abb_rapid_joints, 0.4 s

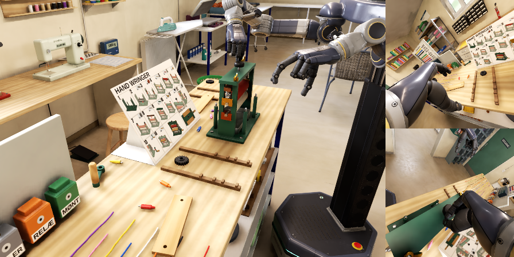R joints 21 93 -65 63 108 -88 -44, 537 -38 286, 0 0 -100, 1 100 0, 0, tips 15 28 125, 19 39 119, 6 43 74, -10 40 66, -21 39 60. L joints 88 80 -60 115 69 -64 24, 489 358 318, 42 0 -91, -91 0 -42, 86, tips 15 4 124, 24 -97 125, 6 -98 126, -10 -40 66, -21 -39 59. Torso joints 604. Base. Camera 847 1121 600, -9 -88 -47, -99 11 0
T_ROB_R: MoveAbsJ [21.4,93.1,-65.3,62.7,107.7,-87.6,-44.2], vmax, fine, tool0;
T_ROB_R: g_MoveTo 0.0;
T_ROB_R: Set_thumb [14.7,28.2,124.7];
T_ROB_R: Set_index [19.1,39.4,118.6];
T_ROB_R: Set_middle [6.3,43.5,74.5];
T_ROB_R: Set_ring [-9.8,40.0,66.2];
T_ROB_R: Set_little [-21.4,39.2,59.6];
T_ROB_L: MoveAbsJ [87.9,80.0,-60.3,114.5,68.5,-63.8,23.9], vmax, fine, tool0;
T_ROB_L: g_MoveTo 86.2;
T_ROB_L: Set_thumb [15.2,3.8,124.1];
T_ROB_L: Set_index [24.0,-97.1,125.3];
T_ROB_L: Set_middle [6.3,-97.9,125.6];
T_ROB_L: Set_ring [-9.5,-40.4,65.9];
T_ROB_L: Set_little [-21.0,-38.7,59.1];
Set_torso [604.4];
Set_base [0.0,0.0,0.0];

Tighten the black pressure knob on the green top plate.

T_ROB_R: MoveAbsJ [20.0,93.0,-65.7,62.2,107.5,-86.8,-43.9], vmax, fine, tool0;
T_ROB_R: g_MoveTo 30.8;
T_ROB_R: Set_thumb [14.7,23.1,124.8];
T_ROB_R: Set_index [12.3,102.5,123.8];
T_ROB_R: Set_middle [6.3,43.7,75.0];
T_ROB_R: Set_ring [-10.7,40.0,66.3];
T_ROB_R: Set_little [-20.9,39.1,58.9];
T_ROB_L: MoveAbsJ [87.9,79.8,-60.4,114.0,68.8,-63.6,23.3], vmax, fine, tool0;
T_ROB_L: g_MoveTo 86.1;
T_ROB_L: Set_thumb [15.1,4.5,124.0];
T_ROB_L: Set_index [24.1,-97.2,125.3];
T_ROB_L: Set_middle [6.3,-98.4,125.7];
T_ROB_L: Set_ring [-9.6,-40.4,65.6];
T_ROB_L: Set_little [-20.8,-38.8,58.7];
Set_base [0.0,0.2,0.0];
